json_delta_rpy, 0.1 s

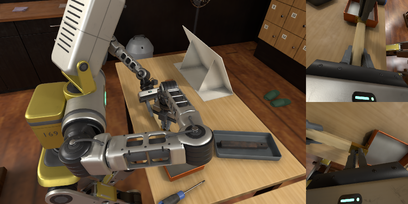R 344 12 64, -1 0 -100, 72 -69 0, 10. L 321 131 34, 16 -81 -57, -98 -19 0, 29. Base. Camera 177 -550 732, 14 73 -67, 98 -18 1

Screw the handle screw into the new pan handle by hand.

{"right": {"position": {"x": -0.1, "y": 0.0, "z": 0.0}, "rotation": {"roll": -0.1, "pitch": -0.5, "yaw": -8.6}, "grip": 0.07}, "left": {"grip": 0.00}}
